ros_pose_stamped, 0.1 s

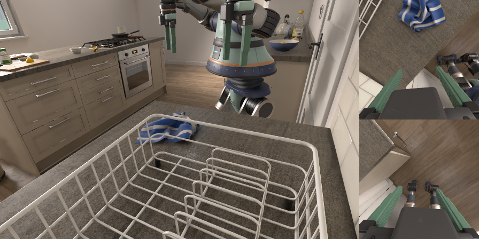R 404 74 1093, 0 0 -100, 0 -100 0, 80. L 331 481 1112, 0 0 -100, 0 -100 0, 80. Camera 650 995 1236, -24 -85 -47, -95 30 -5
right_pose: {position: {x: 0.4042, y: 0.0740, z: 1.0927}, orientation: {x: -1.000, y: 0.000, z: 0.000, w: 0.000}}
right_gripper: {position: 0.0800}
left_pose: {position: {x: 0.3311, y: 0.4815, z: 1.1122}, orientation: {x: -1.000, y: 0.001, z: 0.000, w: 0.000}}
left_gripper: {position: 0.0800}

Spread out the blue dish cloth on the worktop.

left_gripper: {position: 0.0400}
